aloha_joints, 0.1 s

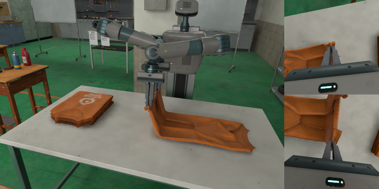R joints 113 30 -106 126 -83 73 -86, 484 -90 172, 10 3 -99, 0 -100 -4, 7. L joints 103 0 -102 72 93 -80 71, 697 -89 174, 22 2 -98, 0 -100 -2, 7. Torso joints 655. Base. Camera 1552 116 627, -88 -25 -41, -28 96 1
[1.797, 0.006, -1.775, 1.259, 1.631, -1.398, 1.240, 0.06, 1.965, 0.523, -1.853, 2.206, -1.450, 1.283, -1.501, 0.06, 0.655, 0.000, 0.000, 0.000]

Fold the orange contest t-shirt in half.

[1.845, 0.086, -1.773, 1.331, 1.665, -1.417, 1.222, 0.04, 2.002, 0.432, -1.807, 2.146, -1.374, 1.298, -1.478, 0.04, 0.655, 0.000, 0.000, 0.000]
